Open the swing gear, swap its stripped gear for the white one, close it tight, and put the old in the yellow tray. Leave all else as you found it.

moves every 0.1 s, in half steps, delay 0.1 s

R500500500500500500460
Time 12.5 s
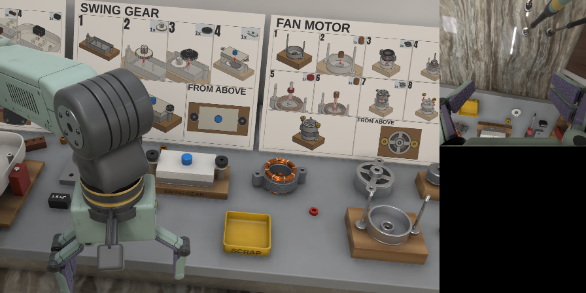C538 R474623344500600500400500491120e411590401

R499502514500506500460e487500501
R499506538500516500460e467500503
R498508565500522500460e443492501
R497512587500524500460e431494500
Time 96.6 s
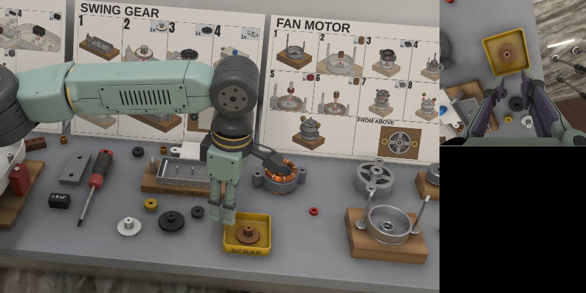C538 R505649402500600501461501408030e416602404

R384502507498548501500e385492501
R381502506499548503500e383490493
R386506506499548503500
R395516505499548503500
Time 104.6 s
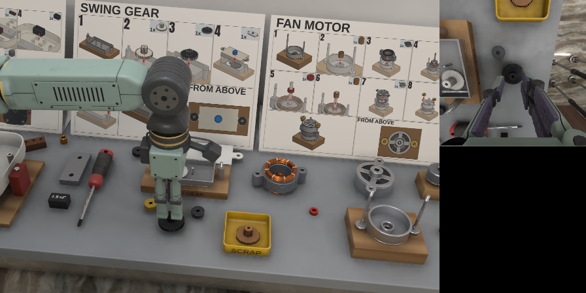C538 R484654407501600500492500400030e393601405

hold
hold
R500510500
R500518500
R500522500
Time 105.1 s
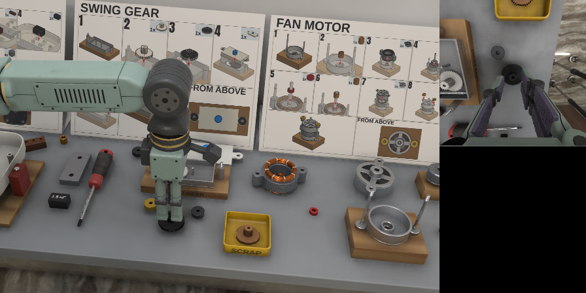C538 R484655407500600500492500400030e394601405

R500520500
R502516499
R500510500
R500504500
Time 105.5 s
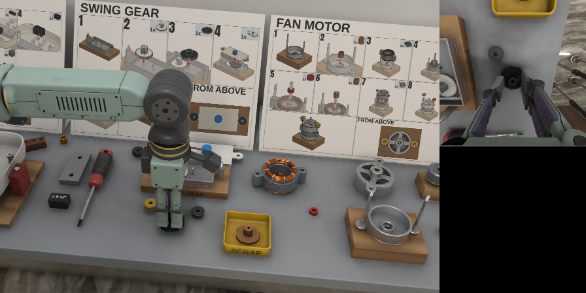C538 R484659407500600500491500400030e394603405

hold
R500500500500500500479
hold
hold
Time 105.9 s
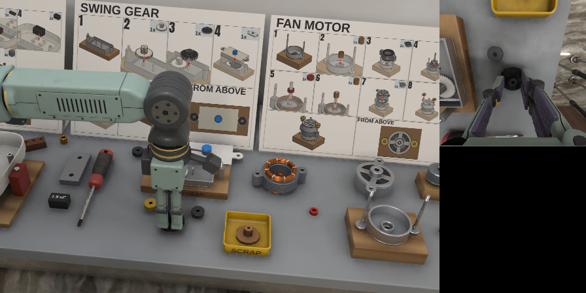C538 R484660407500600500491500400029e393603405

hold
hold
hold
hold
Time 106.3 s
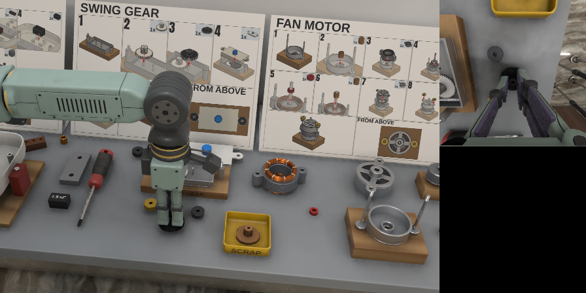C538 R484660407500600500491500400014e393603405

hold
R500488500
R500474500
R500452500
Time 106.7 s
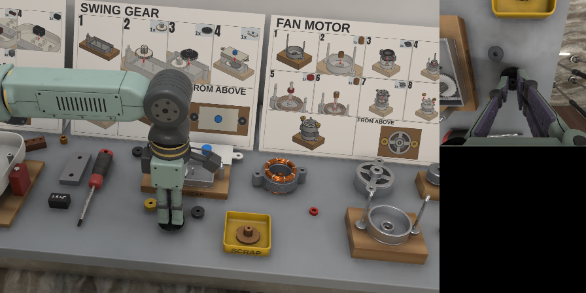C538 R484658407500600500491500400014e393603405

R501436506
R509434532
R518446559
R524472578
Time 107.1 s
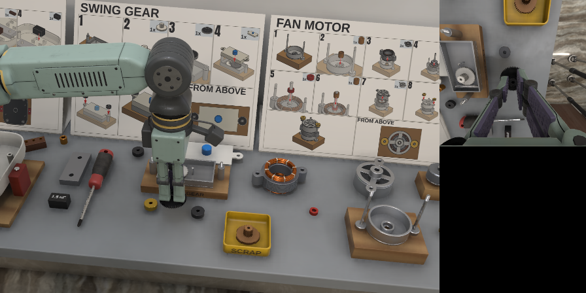C538 R485646412500600500491500400014e395597404

R527492591
R526506593
R524512590
R518520563
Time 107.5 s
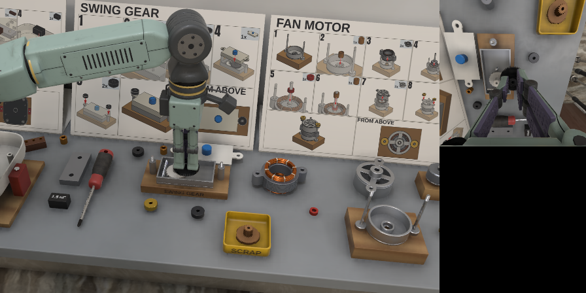C538 R490644430500600499491499400014e404597404

R510526533
R504520514
hold
R501502502
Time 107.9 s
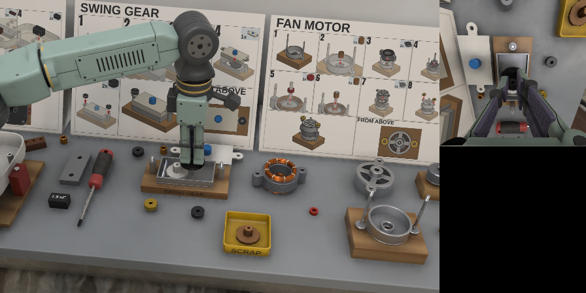C538 R492648437500600500491500400014e409600404

hold
R500502500
R500504500
R500508500
R500512500
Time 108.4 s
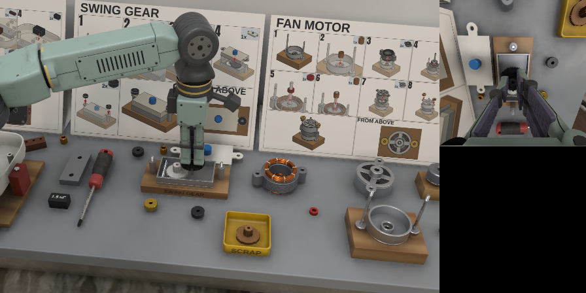C538 R492648437500600500491500400014e409600404

R500512500
R500510500
R500510500
R500512500
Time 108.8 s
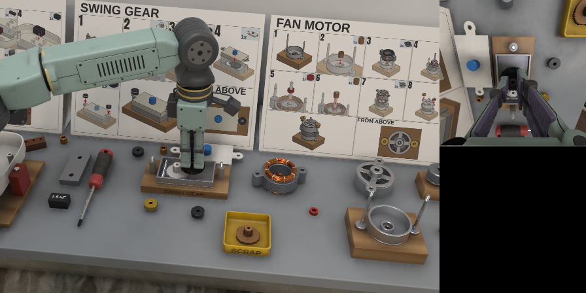C538 R492651437500600500491500400014e409601405

R500512500
R500512500
R500510500
hold
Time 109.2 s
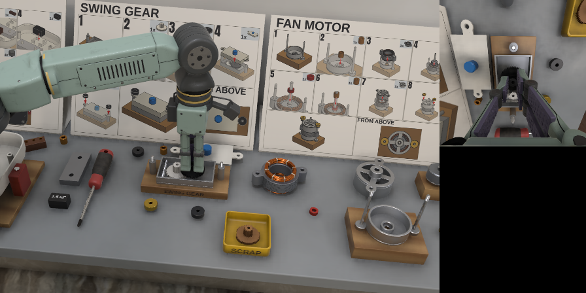C538 R492653437500600500491500400014e409602405

R500502500
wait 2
R500502500500500500514
R500502500500500500513
hold
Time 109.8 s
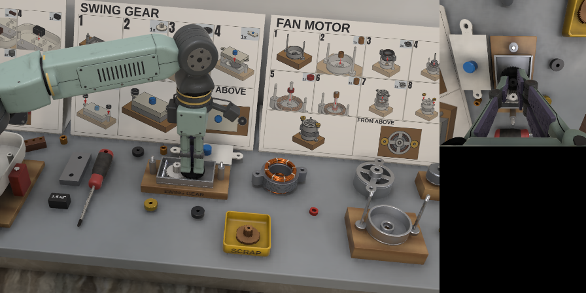C538 R492654437500600500491500400017e408603405

hold
hold
hold
R500494500
R499482498
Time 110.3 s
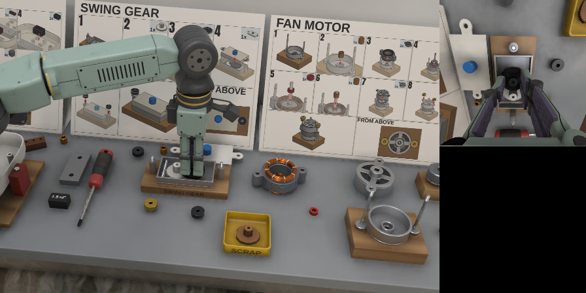C538 R492654437500600500491500400027e408603405

R502472508500476500511
R509472525500434500500
R517478546500402500500
R521490564500394500500
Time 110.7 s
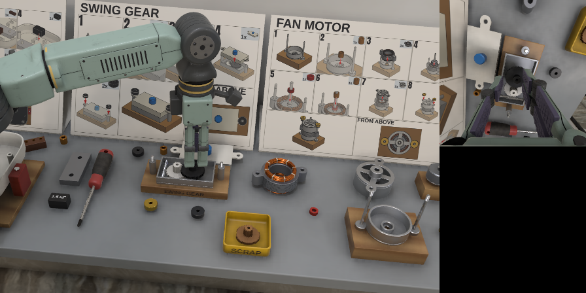C538 R494649440500600500522500402038e411600404

R522500570500392500500
R524510569501392502500
R518518552503394501500
R511524531503392501500
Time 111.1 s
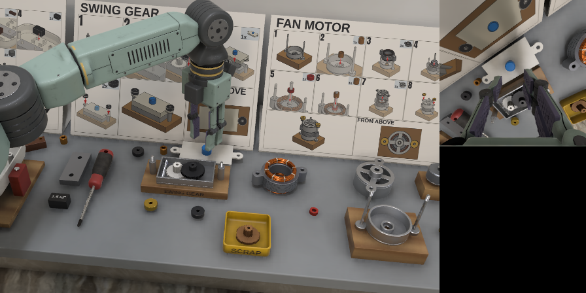C538 R498649454500600499584500446038e425600401

R504522514503414501500
R500510504502458499500
R501502502
hold
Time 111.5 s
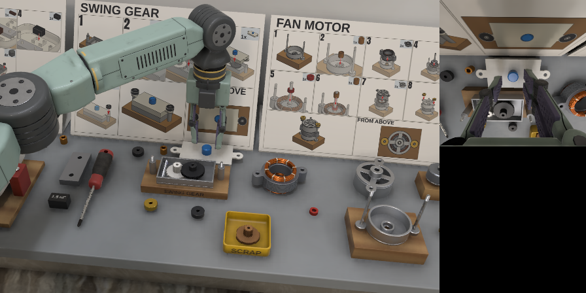C538 R499653457500600500600500492038e430602400

hold
R500510500
R500522500500502500500
R500530500
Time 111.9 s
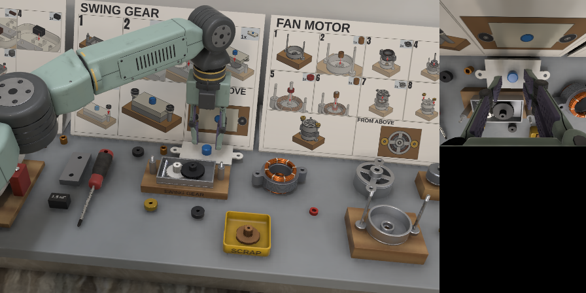C538 R499654457500600500600500492038e429602401

R500526500
R500518500
R500510500
hold
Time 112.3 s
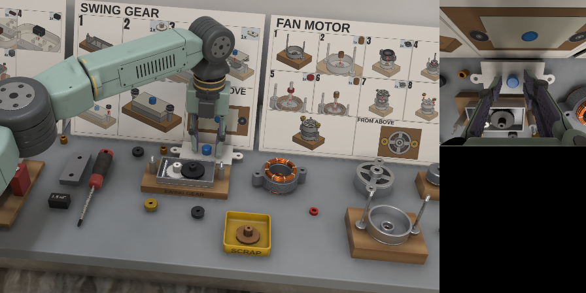C538 R499659457500600500600500491038e428605401

hold
R500500500500500500475
hold
hold
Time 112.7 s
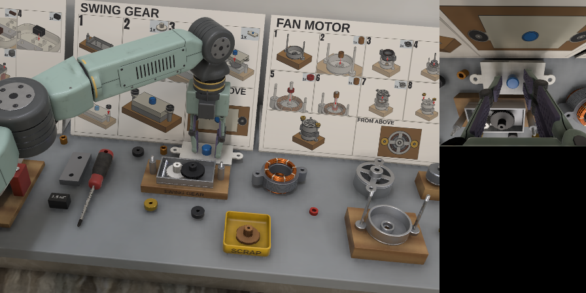C538 R499659457500600500600500491035e428605401

hold
hold
hold
hold
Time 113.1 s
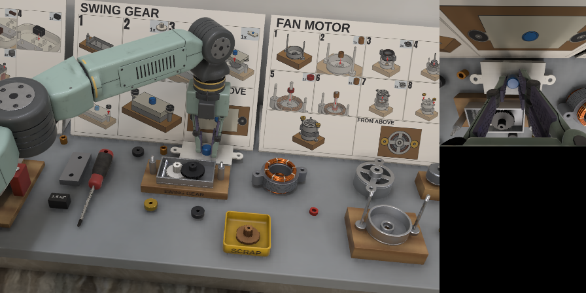C538 R499659457500600500600500491020e428605401

hold
R500500500500500500504
hold
hold
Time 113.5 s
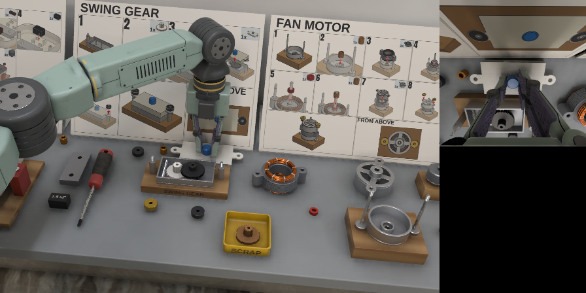C538 R499659457500600500600500491020e428605401

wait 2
R500488500
R500472500
R500446500
R497424495
R487418473
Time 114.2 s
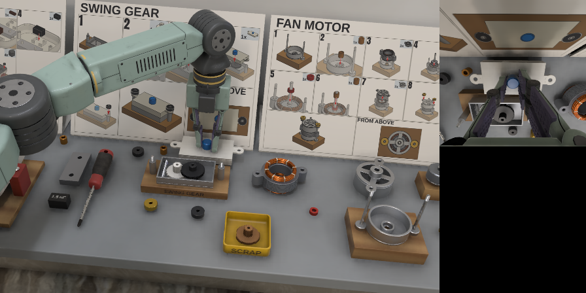C538 R499653457500600500600500491020e429602401

R474430446
R460464422500498500500
R454496411e396488516
R464526429
